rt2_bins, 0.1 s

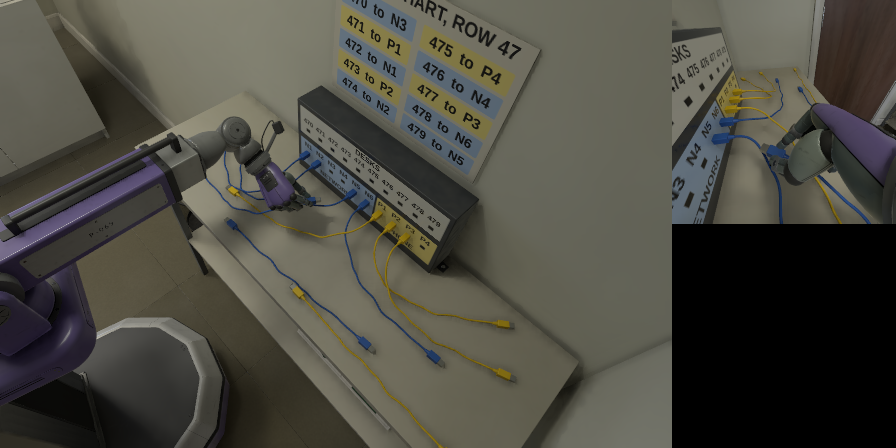R 670 -21 85, 62 -16 -77, -25 -97 0, 0, tips 17 33 122, 18 57 121, 7 32 69, -8 29 64, -17 31 56. Base. Camera 379 -552 873, 33 46 -82, 85 -52 5

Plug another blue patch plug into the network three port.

0 135 136 131 128 128 148 255 128 128 128 128 128 128 128 128 128 128 128 128 128 128 128 128 128 128
